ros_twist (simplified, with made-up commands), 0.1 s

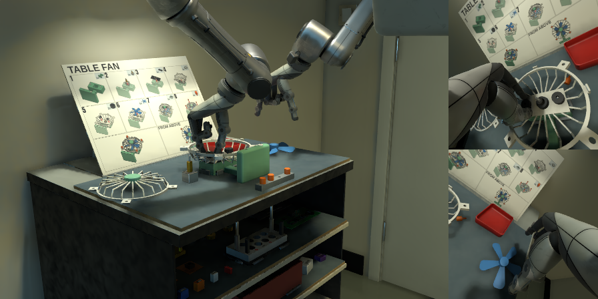R 664 -261 113, 0 0 -100, 99 13 0, 74, tips 9 -10 133, 17 112 134, 6 47 80, -11 43 71. L 622 4 65, 1 1 -100, -90 -43 -1, 11, tips 15 -31 134, 17 -69 136, 7 -48 70, -11 -45 61. Camera -245 675 346, 75 -62 -25, -64 -77 -2

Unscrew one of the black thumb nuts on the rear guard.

right_twist: {linear: {x: 0.000, y: 0.000, z: 0.000}, angular: {x: 0.00, y: 0.00, z: 0.00}}
right_gripper: {position: 0.074}
right_thumb: {thumb_x: 0.000, thumb_y: 0.000, thumb_z: 0.000}
right_index: {index_x: 0.000, index_y: 0.000, index_z: 0.000}
right_middle: {middle_x: 0.000, middle_y: 0.000, middle_z: 0.000}
right_ring: {ring_x: 0.000, ring_y: 0.000, ring_z: 0.000}
left_twist: {linear: {x: -0.011, y: 0.002, z: -0.014}, angular: {x: 0.01, y: 0.00, z: -0.85}}
left_gripper: {position: 0.014}
left_thumb: {thumb_x: 0.008, thumb_y: -0.010, thumb_z: 0.000}
left_index: {index_x: 0.000, index_y: 0.000, index_z: 0.000}
left_middle: {middle_x: 0.001, middle_y: 0.010, middle_z: 0.019}
left_ring: {ring_x: 0.000, ring_y: -0.001, ring_z: 0.020}
